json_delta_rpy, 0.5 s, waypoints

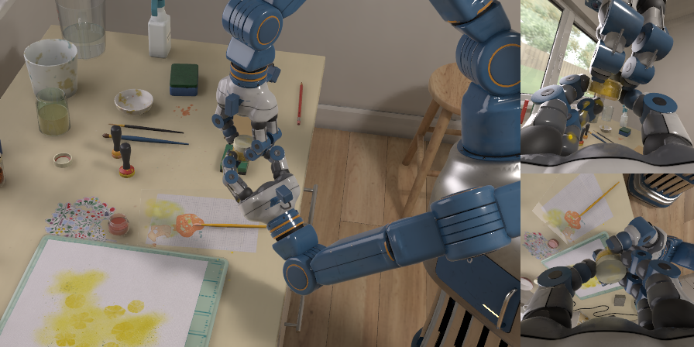R 469 -319 276, 4 0 -100, -30 96 -1, 26, tips 0 -23 115, 16 25 117, -17 26 117. L 465 -313 238, 5 -80 60, -96 11 24, 23, tips 0 24 115, 18 -28 118, -15 -16 114. Camera 1175 610 1142, -49 -61 -63, -80 60 5

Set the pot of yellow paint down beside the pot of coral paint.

{"right": {"position": {"x": 0.3, "y": 0.1, "z": 0.1}, "rotation": {"roll": -0.3, "pitch": 0.2, "yaw": -12.0}, "grip": 0.09, "thumb": {"thumb_x": 0.0, "thumb_y": 18.4, "thumb_z": -10.9}, "index": {"index_x": -2.4, "index_y": -17.6, "index_z": -8.2}, "middle": {"middle_x": 3.7, "middle_y": -19.0, "middle_z": -9.0}}, "left": {"position": {"x": -1.2, "y": 0.2, "z": -1.3}, "rotation": {"roll": 0.1, "pitch": 2.2, "yaw": -0.1}, "grip": 0.02, "thumb": {"thumb_x": 0.0, "thumb_y": -16.9, "thumb_z": -9.5}, "index": {"index_x": -4.6, "index_y": 23.6, "index_z": -11.5}, "middle": {"middle_x": 0.0, "middle_y": 7.2, "middle_z": -3.5}}}
